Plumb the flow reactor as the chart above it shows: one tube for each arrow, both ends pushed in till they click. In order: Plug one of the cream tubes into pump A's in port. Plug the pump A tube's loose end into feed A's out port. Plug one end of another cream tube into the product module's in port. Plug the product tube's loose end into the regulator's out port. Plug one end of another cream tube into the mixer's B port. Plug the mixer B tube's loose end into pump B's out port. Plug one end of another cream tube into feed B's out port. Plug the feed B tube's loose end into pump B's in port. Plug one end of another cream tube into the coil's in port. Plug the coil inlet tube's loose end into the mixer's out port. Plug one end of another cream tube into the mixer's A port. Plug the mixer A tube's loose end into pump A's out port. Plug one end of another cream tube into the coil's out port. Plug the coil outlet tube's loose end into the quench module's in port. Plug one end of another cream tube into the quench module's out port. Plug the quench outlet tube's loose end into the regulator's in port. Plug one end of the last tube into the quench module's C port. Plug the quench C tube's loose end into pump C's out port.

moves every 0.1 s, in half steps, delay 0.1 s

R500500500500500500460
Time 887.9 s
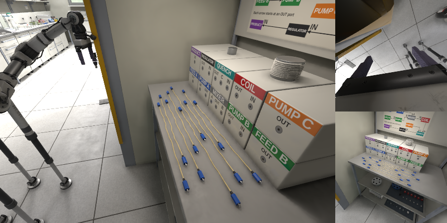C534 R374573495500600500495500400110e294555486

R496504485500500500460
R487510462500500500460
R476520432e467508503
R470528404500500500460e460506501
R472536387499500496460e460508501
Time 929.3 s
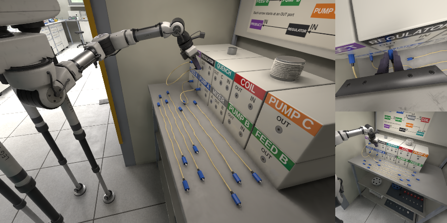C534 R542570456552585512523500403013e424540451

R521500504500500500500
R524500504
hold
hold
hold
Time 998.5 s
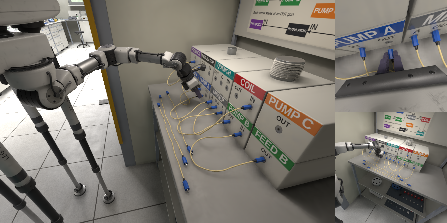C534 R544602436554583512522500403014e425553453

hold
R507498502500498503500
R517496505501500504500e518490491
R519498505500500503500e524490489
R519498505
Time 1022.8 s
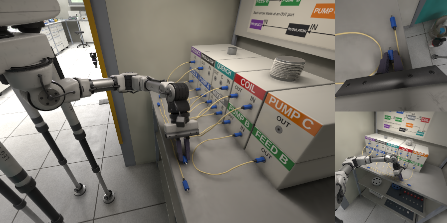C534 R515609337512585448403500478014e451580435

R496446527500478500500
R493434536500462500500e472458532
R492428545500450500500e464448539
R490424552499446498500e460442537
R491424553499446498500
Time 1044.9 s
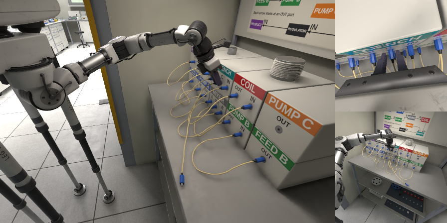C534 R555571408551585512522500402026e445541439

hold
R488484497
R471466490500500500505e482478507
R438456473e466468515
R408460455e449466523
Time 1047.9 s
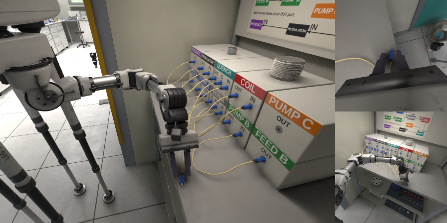C534 R511607319511585448402500481031e460572427

hold
R502512499
R502524499501500502500
R502522499
R500512500
R500506500
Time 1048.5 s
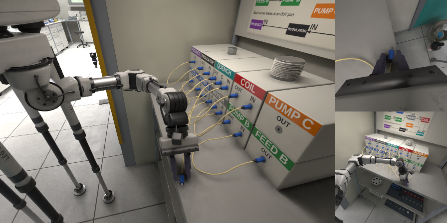C534 R511611319510585448402500480031e460574427

R501504502500500500488
hold
hold
R498498501
hold
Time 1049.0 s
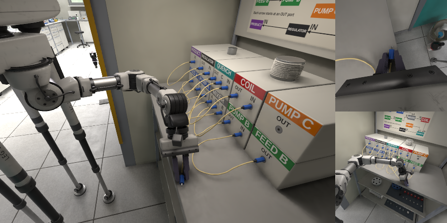C534 R511612319510585448402500481019e460575427

R500500500
R500504500500500500481
hold
hold
hold
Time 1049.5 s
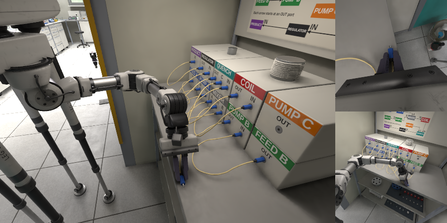C534 R511612319510585448402500480014e460575427

hold
hold
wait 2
R499488498
R499474498500498500500
R499458498500486500500e502464503
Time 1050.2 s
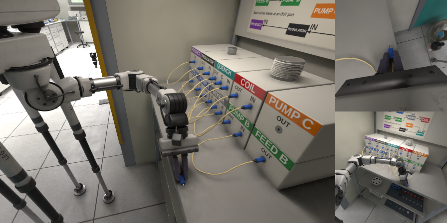C534 R511610319510585448402500480014e460574427

R499448498500472500500
R500436497500458500500
R500430497500448500500
R500426497500444500500
R503424498500442500500e508422484
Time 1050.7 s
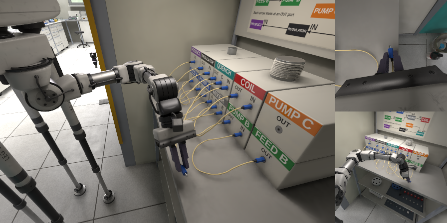C534 R511594318527585455414500448014e461559427

R512426498500442500500e510418474
R520430499500442500500e513424464
R535438503500442500500e514428456
R551448506500442500500
R560460508500442500500
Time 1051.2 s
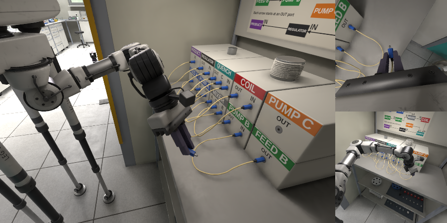C534 R517576319547585475453500412014e464539417

R567472511500440500500
R573480511502440499500e520464438
R574482513502442499500e519468434
R577482513500448497500e521478433
R584484515500454497500e520488435
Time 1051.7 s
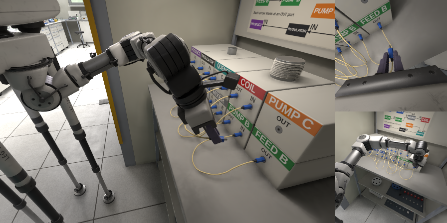C534 R536569322552585503505501400014e470531401

R602492519500472500500e521504443
R616502520500490500500e521518450
R606514521e520524458
R582520516
R553514512
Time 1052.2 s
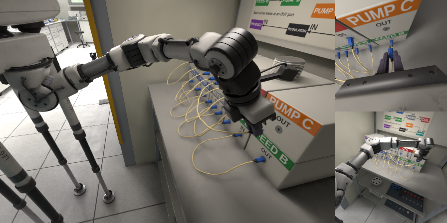C534 R562569327551585512523501403014e475534387

R532510508
R517506505
hold
hold
hold
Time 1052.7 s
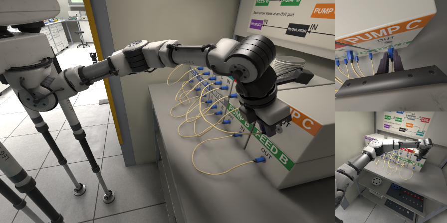C534 R568571328551585512522500403014e476536386

R500498500498500501500
R501496502498500504500
R507498502
R514500504
R517500505
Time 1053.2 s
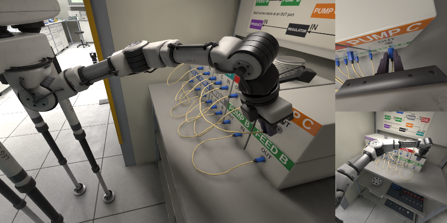C534 R569570329550586511522500402014e477537384

R518500506
R518500503
R521500504
R518500503
hold
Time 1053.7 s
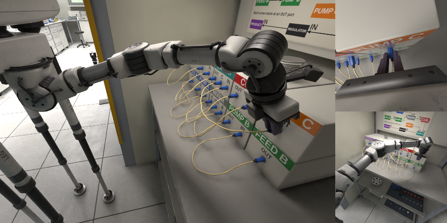C534 R572570329549587512522500403014e477537381

hold
R512502503
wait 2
R510502503
R504502502499500496514
R504502502499500496512
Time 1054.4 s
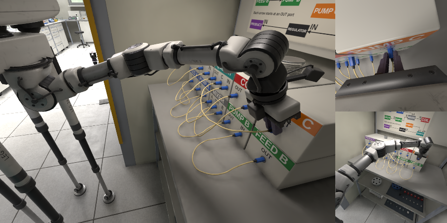C534 R572570329549587512522500403014e477537381

hold
hold
hold
hold
hold
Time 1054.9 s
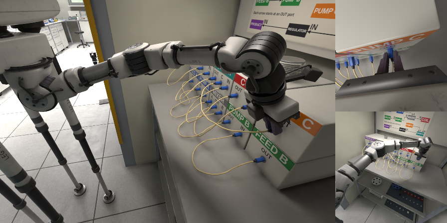C534 R573570329550586511522500403022e477538382

hold
hold
hold
R489482496
R474466493500500500514e491474507
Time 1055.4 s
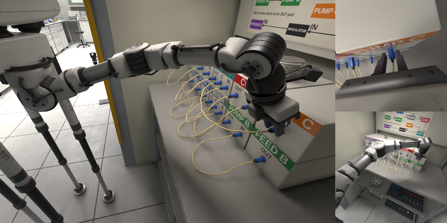C534 R572569329550586511522500403026e477537382

R440454486e484464525
R410454480e480460539
R392466476e482476545
R386480476e488496540
R386486476
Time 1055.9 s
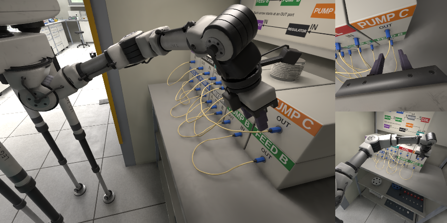C534 R549559324551585511522499402040e473530392

R390486475
R403488478
R422494483e491484507
R444496488
R463496491
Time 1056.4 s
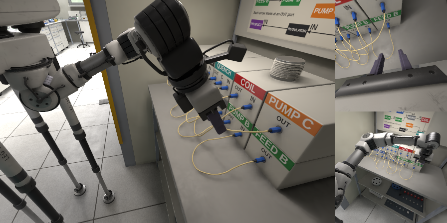C534 R526557319551585511522500403040e470527396

R481498495
hold
hold
hold
hold
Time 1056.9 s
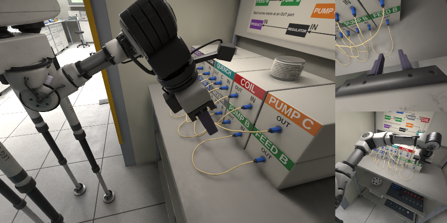C534 R524557318550586511522500403040e470527396

hold
hold
hold
hold
hold
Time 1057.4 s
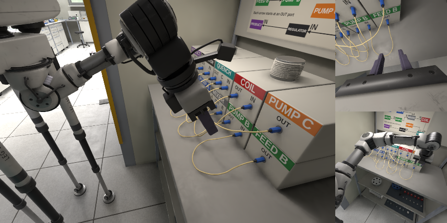C534 R524557318550586511522500403040e470527396

done
